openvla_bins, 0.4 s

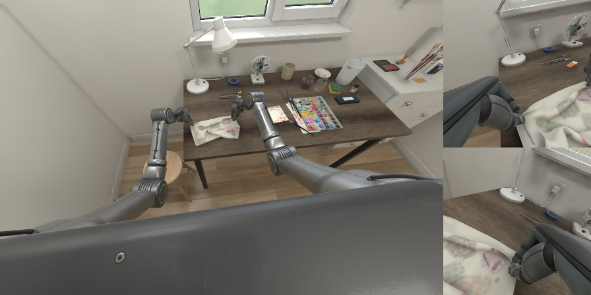R 74 -195 949, -19 59 79, -28 -80 53, 0, tips 18 39 149, 19 63 150, 8 52 89, -12 48 78, -25 47 71. L -183 -150 889, 40 41 82, 20 83 -52, 0, tips 19 -46 149, 20 -62 150, 7 -54 74, -13 -52 66, -26 -50 60. Camera 728, 0 -52 -85

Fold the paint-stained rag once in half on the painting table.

129 131 127 127 129 127 0 129 136 126 130 119 125 128 128 128 128 128 128 128 128 128 128 128 128 128 128 128 0 128 128 128 128 128 128 128 128 128 128 128 128 128 128 128
